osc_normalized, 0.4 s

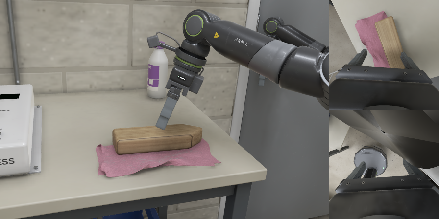R 325 -234 855, 0 0 -100, 0 -100 0, 110. L 425 462 917, 28 16 -95, 31 -95 -7, 100. Camera 129 1100 1207, 40 -84 -37, -89 -44 6

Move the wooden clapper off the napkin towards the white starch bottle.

[0.000, 0.000, 0.000, 0.000, 0.000, 0.000, -1.00, 0.110, -0.081, -0.013, -0.002, -0.132, 0.414, -0.82]
